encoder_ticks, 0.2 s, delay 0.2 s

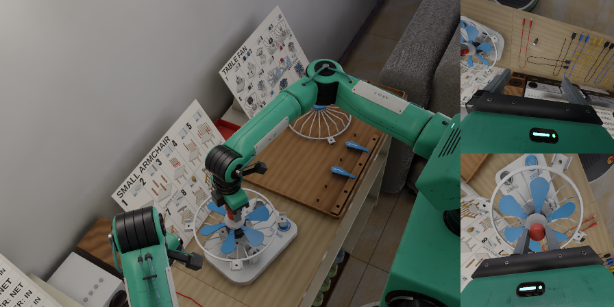R joints 93 15 -90 91 -86 91 -164, 572 22 227, -1 0 -100, -86 50 1, 33. L joints 106 56 -75 100 105 -115 49, 537 335 428, 0 0 -100, 0 100 0, 110. Torso joints 606. Base. Camera 140 598 1322, 37 -53 -76, -87 -47 -10
3112,2220,1026,3087,1064,3080,187,33,3251,2687,1193,3191,3241,736,2605,110,606,0,0,2048

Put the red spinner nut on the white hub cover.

3110,2220,1025,3085,1063,3078,185,0,3251,2687,1193,3191,3241,736,2605,110,606,0,0,2048
